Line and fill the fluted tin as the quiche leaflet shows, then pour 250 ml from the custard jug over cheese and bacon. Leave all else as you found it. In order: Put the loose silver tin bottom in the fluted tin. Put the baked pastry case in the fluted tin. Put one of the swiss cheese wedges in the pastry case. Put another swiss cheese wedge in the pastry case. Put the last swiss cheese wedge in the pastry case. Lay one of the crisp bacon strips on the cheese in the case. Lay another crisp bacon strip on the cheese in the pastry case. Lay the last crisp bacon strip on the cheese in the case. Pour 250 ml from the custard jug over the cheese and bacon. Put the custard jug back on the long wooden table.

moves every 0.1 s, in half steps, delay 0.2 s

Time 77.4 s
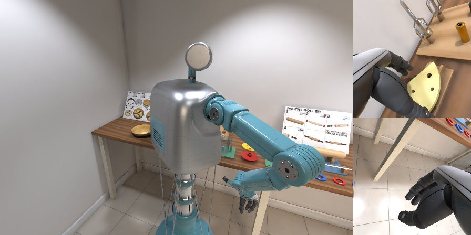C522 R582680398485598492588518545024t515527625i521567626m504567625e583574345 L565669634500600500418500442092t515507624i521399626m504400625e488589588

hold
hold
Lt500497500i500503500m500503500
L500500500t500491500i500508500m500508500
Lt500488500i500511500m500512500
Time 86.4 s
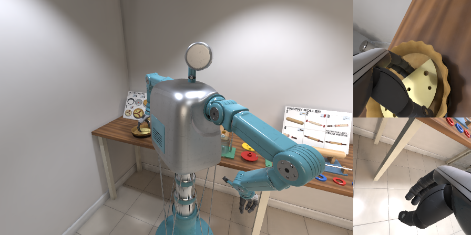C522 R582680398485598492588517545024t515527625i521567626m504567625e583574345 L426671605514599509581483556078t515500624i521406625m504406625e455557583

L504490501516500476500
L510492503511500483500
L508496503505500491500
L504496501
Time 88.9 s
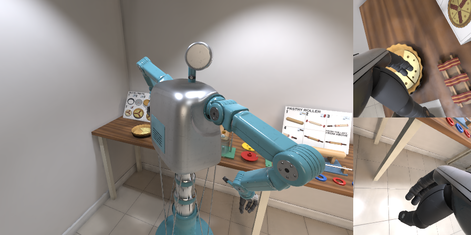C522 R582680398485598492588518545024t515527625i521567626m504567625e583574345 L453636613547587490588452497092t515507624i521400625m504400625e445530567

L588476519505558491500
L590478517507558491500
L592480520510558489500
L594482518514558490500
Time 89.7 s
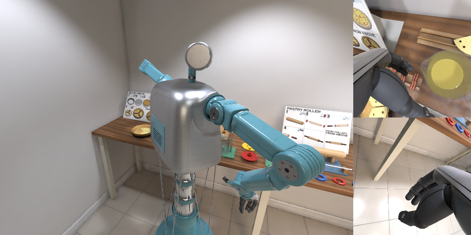C522 R582680398485598492588518545024t515527625i521567626m504567625e583574345 L493626622533585460541449425092t515507624i521400625m504400625e448535573

L605500528532548489500
L602510533538542491500
L599520539542532492500
L588536547543520498500
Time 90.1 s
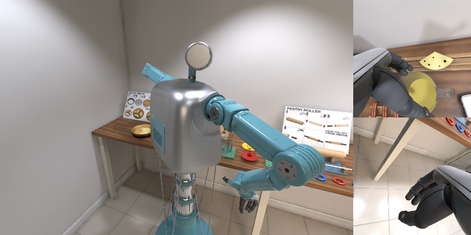C522 R582680398485598492588518545024t515527625i521567626m504567625e583574345 L515625627525591466505464407092t515507624i521400625m504400625e452542579

L570552557540506504500
L544572559532492513500
L518590553523480522500
L498600540510474526500
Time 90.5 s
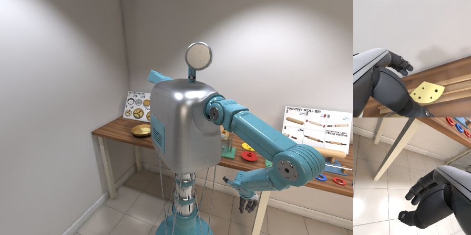C522 R582680398485598492588518545024t515527625i521567626m504567625e583574345 L533632638521597490489492401092t515507624i521400625m504400625e461556586

L486600526500474524500
L484580514497480518500
L487554506498488512500
L492526503501494506500
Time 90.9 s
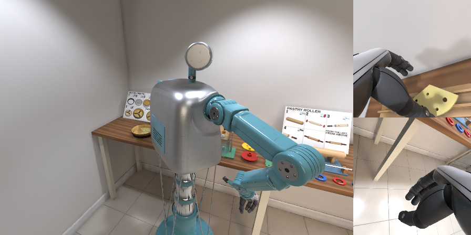C522 R582680398484598492588518545024t515527625i521567626m504567625e583574345 L534651648506600500504500400092t515507624i521400625m504400625e473575590

hold
hold
hold
L500518502
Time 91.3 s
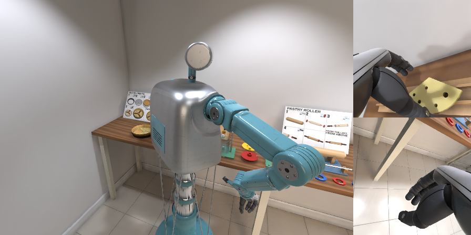C522 R582680398485598492588518545024t515527625i521567626m504567625e583574345 L533658649500600500510500400092t515507624i521400625m504400625e477580589

L500536502
L500552502
L500554502500502500500e521526497
L500546500
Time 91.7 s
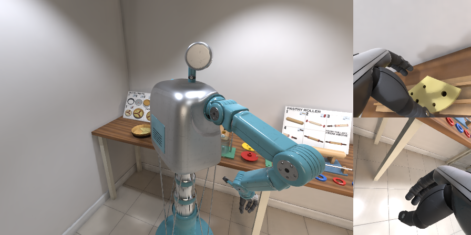C522 R582680398485598492588517545024t515527625i521567626m504567625e583574345 L533662649500600500510500400092t515507624i521400625m504400625e478582589

L502530500
L498516500
hold
hold
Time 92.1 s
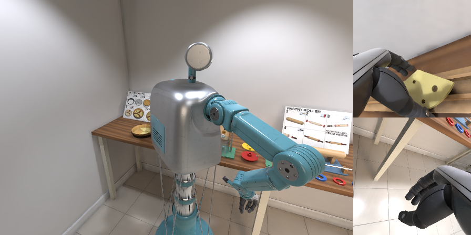C522 R582680398485598492588518545024t515527625i521567626m504567625e583574345 L533671649500600500509500400092t515507624i521400625m504400625e482587588

hold
Lt500494500i500506500m500506500
Lt500488500i500512500m500512500
Lt500490500i500509500m500507500
Lt500496500i500502500m500501500
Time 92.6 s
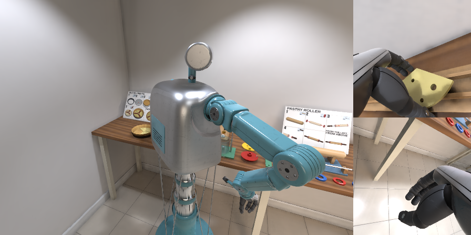C522 R582680398485598492588518545024t515527625i521567626m504567625e583574345 L532672649500600500509500400086t515504625i521403625m504402625e482587588

Lt500490500i500506500m500503500
Lt500484500i499510500m500506500
hold
Lt501483499i500512500m500507499
Li500512500
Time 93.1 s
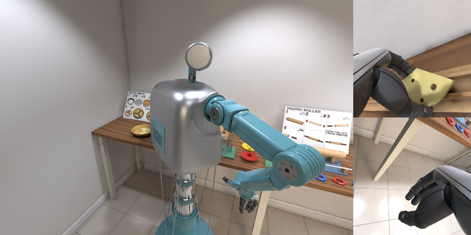C522 R582680398485598492588518545024t515527625i521567626m504567625e583574345 L532672649500600500509500400071t515495624i521410625m504409625e482587588

hold
Lt501484500m501505500
Lt500486500i500510500
L502492500t500488500i500509500m500504500
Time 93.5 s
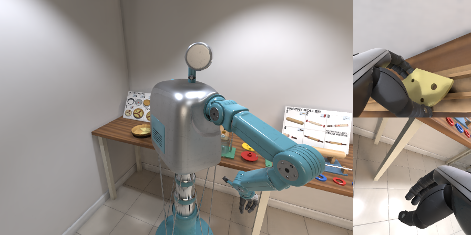C522 R582680398485598492588518545024t515527625i521567626m504567625e583574345 L532672649500600500509500400070t515495624i521410625m504410625e482587588

L502482500t500489500i500508500
L500466500
L498454500
L500454500
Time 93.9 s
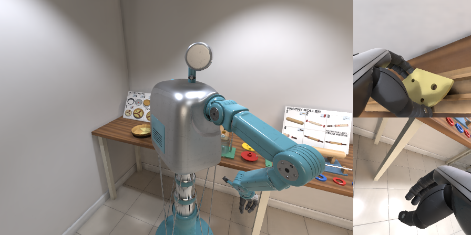C522 R582680398485598492588518545024t515527625i521567626m504567625e583574345 L533670649500600500509500400070t515496624i521411625m504410625e481587588

L500466500
L500482500
hold
L500498500
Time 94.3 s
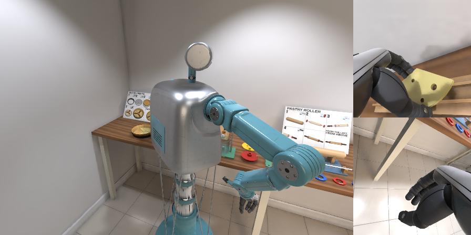C522 R582680398485598492588518545024t515527625i521567626m504567625e583574345 L533661649500600500509500400070t515496624i521411625m504410625e478582589

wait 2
L502480502
L501458504
L502430502
L502410500
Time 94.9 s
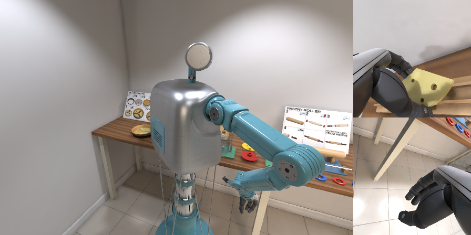C522 R582680398485598492588518545024t515527625i521567626m504567625e583574345 L533659649500600500509500400070t515496624i521411625m504410625e478580590

L501400490500504502500
L504400476500506500500
L502408458498510500500
L501416441498514500500
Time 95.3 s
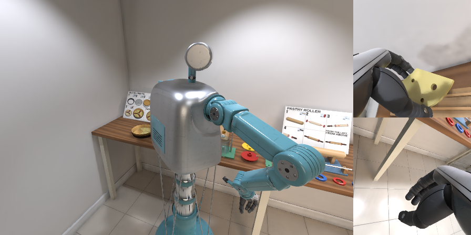C522 R582680398485598492588518545024t515527625i521567626m504567625e583574345 L533642649500600500508500400070t515496624i521411625m504410625e473572590

L501426427498516500500
L500434419498516502500
L502440419500516502500
L501446425500516500500
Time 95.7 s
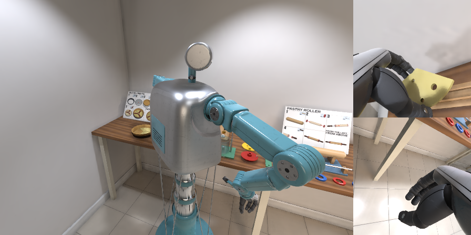C522 R582680398485598492588518545024t515527625i521567626m504567625e583574345 L534623637500600500499500400070t515496624i521411625m504410625e465561588

L501462441498512500500
L500474462498508500500
L501488482
hold
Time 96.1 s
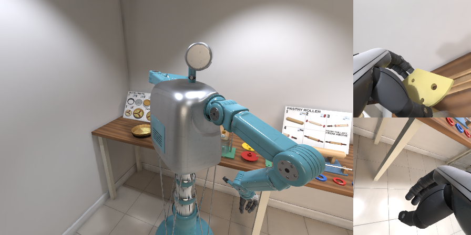C522 R582680398485598492588517545024t515527625i521567626m504567625e583574345 L534612622500600501488501401070t515496624i521411625m504410625e459553585

Lt501489500m500503500
hold
B499501500
B496504503
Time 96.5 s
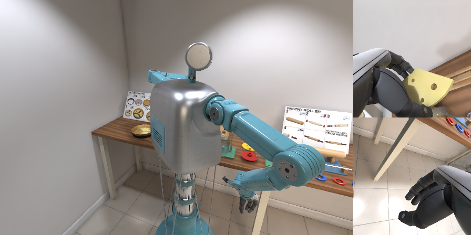C522 R582680398485598492588518545024t515527625i521567626m504567625e583574345 L534611620500600500486500401070t515496624i521411625m504410625e458552584

B491511508
B484520514
B478527519
B472534523
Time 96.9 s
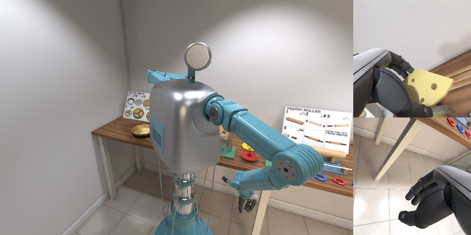C522 R580681399484598492587518546024t515527625i521567626m504567625e582574347 L530611621500600500487500401070t516496624i521411625m504410625e454552585

L498500500 B467539527
B463543531
B460547534
B458549535
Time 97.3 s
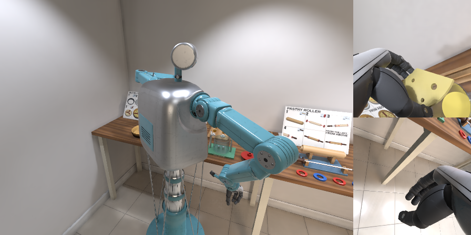C522 R569680410485598491584518551024t515527625i521567626m504567625e572574359 L506611628500600500493500400070t516496624i521411625m504410625e428552588

B458550536
B458550535
B459548534
B461545533
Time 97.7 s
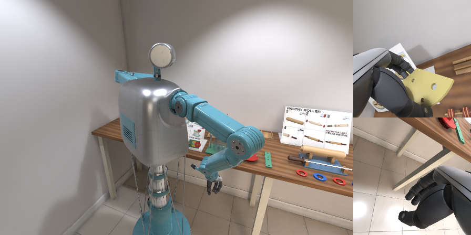C522 R545680428486598489578518560024t515527625i521567626m504567625e556574376 L456611637500600500505500400070t516496624i521411625m504410625e388552588

B465542530
B469537526
B475530522
B481524517
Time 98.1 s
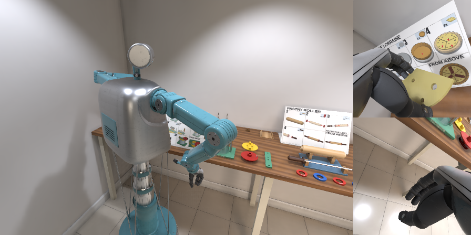C522 R525680440488598488572518567024t515527625i521567626m504567625e540574391 L418611640500600500514500401070t516496624i521411625m504410625e351552584

B487517511
B493509506
hold
hold
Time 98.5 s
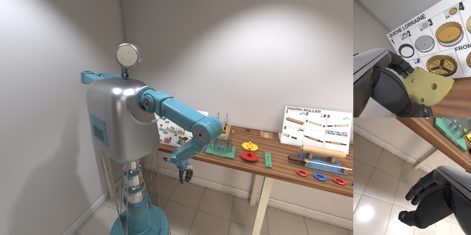C522 R511680447488598487568517572024t515527625i521567626m504567625e530574398 L392611640500600500520500402070t516496624i521411625m504410625e331552581

hold
hold
hold
hold
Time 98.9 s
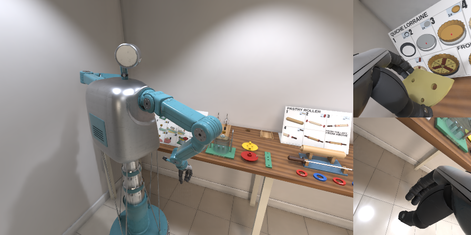C522 R511680448488598487567518572024t515527625i521567626m504567625e530574399 L390611640500600500521500402070t516496624i521411625m504410625e330552581

hold
L518512499500508500500
L536526499500518500500
L557544494500532500500
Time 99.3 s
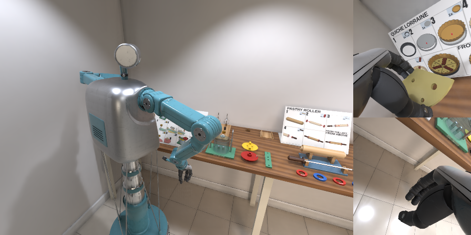C522 R510680448488598487567518572024t515527625i521567626m504567625e529574399 L390611640500600500521500402070t516496624i521411625m504410625e330552581

L572556488500542500500
L576566475500550500500
L572570464500552498500
L560574448500554498500
